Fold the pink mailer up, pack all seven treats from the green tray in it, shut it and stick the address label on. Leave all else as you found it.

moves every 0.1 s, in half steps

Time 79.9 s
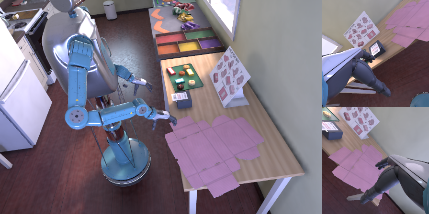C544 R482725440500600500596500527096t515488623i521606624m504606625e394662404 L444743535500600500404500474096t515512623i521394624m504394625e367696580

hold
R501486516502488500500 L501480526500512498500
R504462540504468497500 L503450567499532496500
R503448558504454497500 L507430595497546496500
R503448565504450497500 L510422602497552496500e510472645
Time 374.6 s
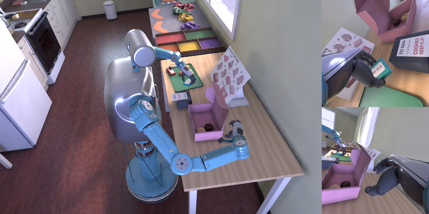C544 R571738437481579559553458574057t515511624i521582626m504583625e502714373 L527765582504600498417505555050t515486624i521422625m504421625e439704618

L539474403494458492500
L524484398492494491500
L506494394493530489500
L497500391493546489500
L500500388494542492500
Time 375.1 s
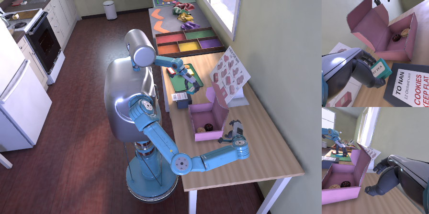C544 R571738437481579559553458574057t515511624i521582626m504583625e502714373 L532761551512599491421515560050t515486624i521422625m504421625e447722610

L513504386499524497500
L524508381504508506500
L529506379506500508500
L528504381506498508500
L529504383506500508500
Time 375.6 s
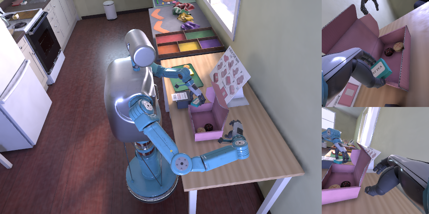C544 R571738437481579559553458574057t515511624i521582626m504583625e502714373 L538763519506600494425508565050t515486624i521422625m504421625e468739590

L533510397508500507500
L538526439508500509500
L537550477508500509500
L521588494
L503608497
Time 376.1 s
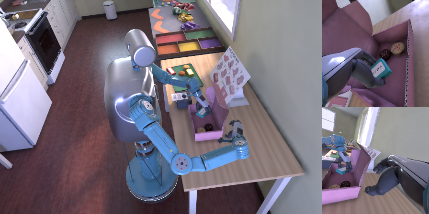C544 R571738437481579559553458574057t515511624i521582626m504583625e502714373 L545778507499600500424499565050t515486624i521422625m504421625e480743574

L497588501
L499552504
L499524502
L499508502
hold
hold
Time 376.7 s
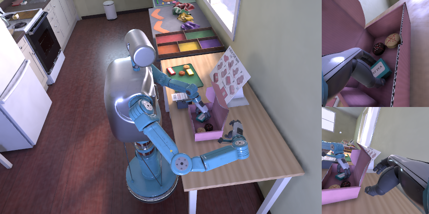C544 R571738437481579559553458574057t515511624i521582626m504583625e502714373 L545787508500600500424500565050t515486624i521422625m504421625e476746573

Lt500490499i500507499m500503499
Lt500498500i500502500m500501500
L503498499t500501500i500499500m500499500
Lt500501500i500498500m500498500
Lt500501500i500498500m500498500
Lt500502500i500497500m500497500
Lt500507500i500492500m500494500
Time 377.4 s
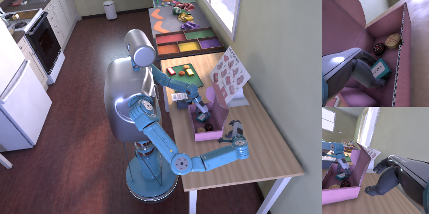C544 R571738437481579559553458574057t515511624i521582626m504583625e502714373 L546787507500600500424500565055t515489624i521419626m504419625e476745573

Lt500508500i500491500m500491500
Lt500506500
hold
hold
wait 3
L500498500
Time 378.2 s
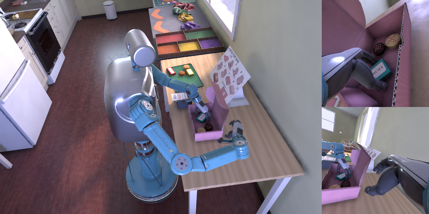C544 R571738437481579559553458574057t515511624i521582626m504583625e502714373 L546787507500600500424500565071t515496624i521410626m504410625e476745573

L498494499
L497480501
L499454502
L503430499
L501422496
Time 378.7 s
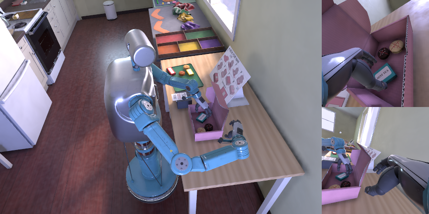C544 R571738437481579559553458574057t515511624i521582626m504583625e502714373 L546776507500600500424500565071t515496624i521410626m504410625e478744574

L494426498498500499500t500501500i500499500m500499500
L476436502495500496500
L463452521494500492500
L462472567492500491500
L466488607492500493500
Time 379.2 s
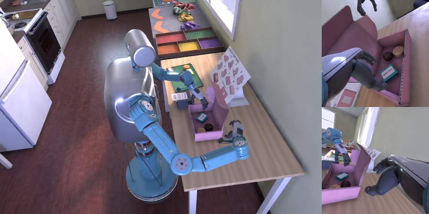C544 R571738437481579559553458574057t515511624i521582626m504583625e502714373 L539763517506600495424508565073t515497624i521410626m504409625e474741582

L470494625492500493500
L473496628494500492500
L475498629494500492500
L478498626496494494500e415422577
L488498621499478502500e433432553
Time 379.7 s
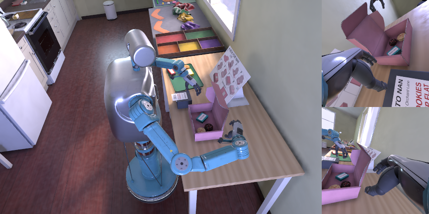C544 R571738437481579559553458574057t515511624i521582626m504583625e502714373 L533761551513599490423516562073t515497624i521410626m504409625e450725608

L495498613504462508500
L502498606507454511500
L499500603509454510500
L478508607515462507500
L458514610518468504500e446432522
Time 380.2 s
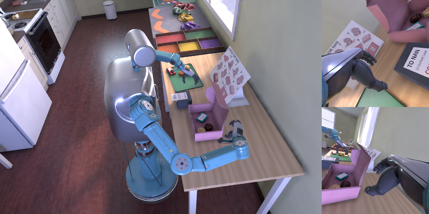C544 R571738437481579559553458574057t515511624i521582626m504583625e502714373 L530762580507600502405507529073t515497624i521410626m504409625e439710616

L451516606520472503500e440454509
L451518602521474505500e439492492
L452520604521472505500e439518479
L453520608522472503500e445524475
L452520610524472504500e451520477
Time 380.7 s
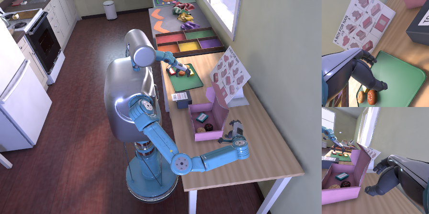C544 R571738437481579559553458574057t515511624i521582626m504583625e502714373 L517767609502598522400501505073t515497624i521410626m504409625e423707614

L450518610523472506500
L448514609521470505500
L447512611521470505500
L445512612521472505500
L446514610522472503500
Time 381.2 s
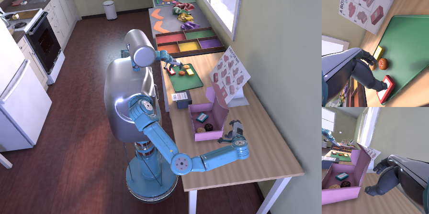C544 R571738437481579559553458574057t515511624i521582626m504583625e502714373 L503770640490592539402499479073t515497624i521410626m504409625e414711609

L450516610522472503500
L456516597520476505500e501510496
L475512555511486504500
L492506516
hold
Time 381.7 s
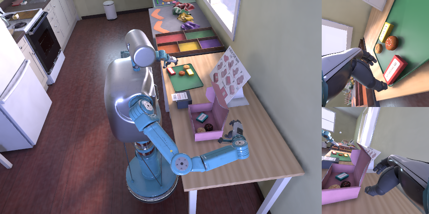C544 R571738437481579559553458574057t515511624i521582626m504583625e502714373 L496772657482587547406499465073t515497624i521410626m504409625e413713608

L501500498
L503500492500496500500
L510502478500486500500
L515512469500480500500
L511538480501486498500
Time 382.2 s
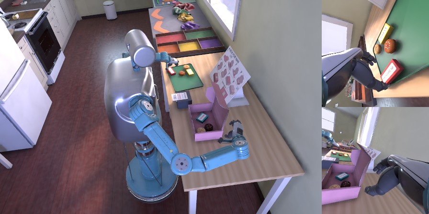C544 R571738437481579559553458574057t515511624i521582626m504583625e502714373 L498774652478587545410500456073t515497624i521410626m504409625e416717607

L504560495
L501566498
L501556498
L501532498
hold
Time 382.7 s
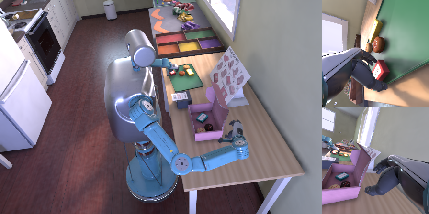C544 R571738437481579559553458574057t515511624i521582626m504583625e502714373 L498787652478587545411500455073t515498624i521410626m504409625e419724604

hold
Lt500496500i500503500m500504500
Lt500495500i500504500m500505500
Li500504500
Lt500495500i500504500m500505500
Lt500495500i500504500m500505500
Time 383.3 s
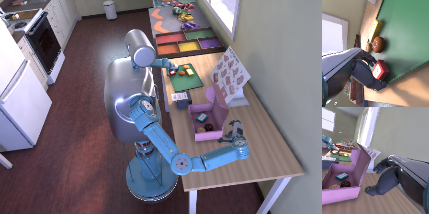C544 R571738437481579559553458574057t515511624i521582626m504583625e502714373 L498787652478587545411500455062t515492624i521415626m504415625e419724604

Li500504500m500505500
Lt500496500i500504500m500505500
Lt501500500i500505500m500505500
L500500500t500501500i500505500m500505500
Li500505500m500505500
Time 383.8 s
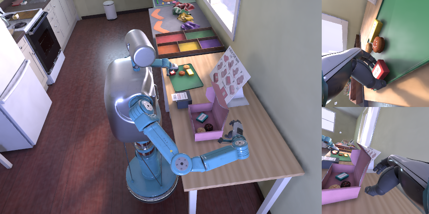C544 R571738437481579559553458574057t515511624i521582626m504583625e502714373 L498787652478587545411500455055t515491624i521421626m504422625e419724604

Li500505500m500505500
Li500505500m500505500
Li500506500m500505500
Li500506500m500505500
Li500506500m500505500
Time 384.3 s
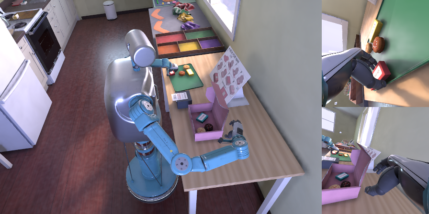C544 R571738437481579559553458574057t515511624i521582626m504583625e502714373 L498787652478587545411500455047t515491624i521430626m504430625e419724604

Li500506500m500505500
Li500506500m501500500
Li500506500m500499500
Li500504500
Lt501492500i500503499m500503500
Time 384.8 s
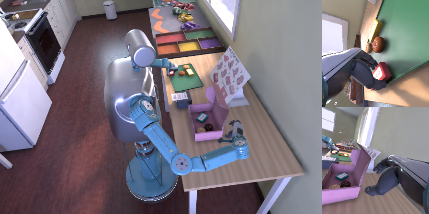C544 R571738437481579559553458574057t515511624i521582626m504583625e502714373 L498787652478587545411500455045t514493624i521436626m504431625e419724604

Lt501486500i500506498m500505499
Lt502481498i500509496m500506498
hold
Lt501482498i499511497m500507498
hold
L500486500
L500444500
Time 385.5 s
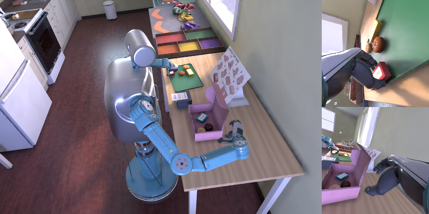C544 R571738437481579559553458574057t515511624i521582626m504583625e502714373 L498787651478587545410500455041t514490624i521436626m504433625e418724604

L506414487497504501500
L524430449490516499500e489460520
L539460416482526496500e495472513
L545478399480530495500e502480511
L546480397480532495500
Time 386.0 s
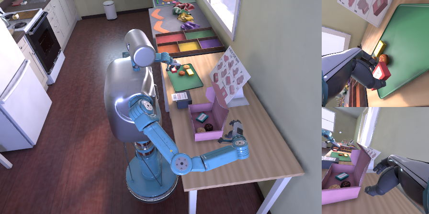C544 R571738437481579559553458574057t515511624i521582626m504583625e502714373 L505771636487591539404499471041t515490624i521436626m504433626e416715608

L546480397478532497500
L549476398478532497500
L554478398479532495500
L556480397479532495500
L553476395479532495500
